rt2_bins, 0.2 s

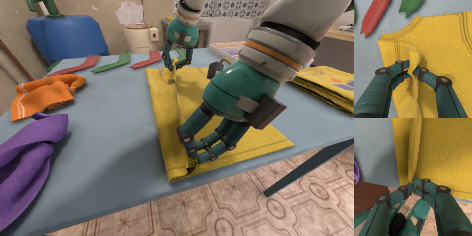R 313 20 37, -20 36 -91, 45 -79 -41, 0, tips 0 -5 143, 12 7 145, -12 7 145. L 632 144 53, 23 30 -93, 18 -95 -27, 0, tips 0 7 143, 12 -7 146, -12 -7 146. Base. Head 14 43. Camera 188 21 227, 71 18 -68, 25 -97 0

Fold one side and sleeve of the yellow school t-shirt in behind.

0 128 130 132 126 127 129 255 128 128 128 128 128 128 128 128 128 125 134 136 126 130 136 254 128 128 128 128 128 128 128 128 128 128 128 128 128 128
